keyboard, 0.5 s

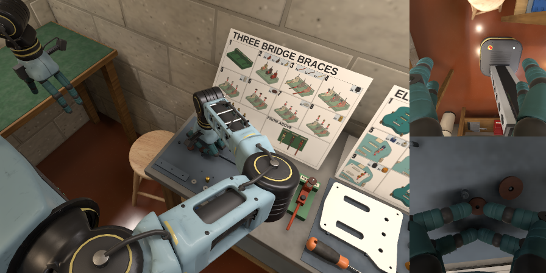R 22 707 467, 0 100 0, -75 0 67, 11, tips 19 -14 107, 19 14 107, -19 6 108, -19 -7 108. L -393 506 500, 0 100 0, 86 0 -52, 112, tips 19 66 131, 19 -66 131, -19 -66 131, -19 66 131. Base. Camera 1553, 2 81 59, 100 -2 0

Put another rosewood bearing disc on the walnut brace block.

R> d2 r16 x11 thumb 0 3 -1 index 0 -3 -1 middle 0 -2 -1 ring 0 3 -2
